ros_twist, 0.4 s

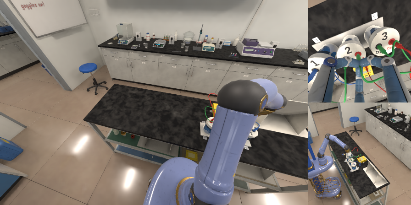R 475 -206 147, 18 10 -98, 75 63 20, 3, tips 0 -9 131, 8 3 132, -9 4 132. Base. Head 15 47. Camera 17 171 704, 66 18 -73, 26 -97 0

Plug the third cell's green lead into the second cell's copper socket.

twist: {linear: {x: 0.000, y: 0.000, z: 0.016}, angular: {x: 0.00, y: 0.00, z: 0.00}}
gripper: {position: 0.000}
thumb: {thumb_x: 0.000, thumb_y: 0.000, thumb_z: 0.000}
index: {index_x: 0.000, index_y: 0.000, index_z: 0.000}
middle: {middle_x: 0.000, middle_y: 0.000, middle_z: 0.000}
cmd_vel: {linear: {x: 0.000, y: 0.000}, angular: {z: 0.000}}
head: {pan: 0.00, tilt: 0.00}
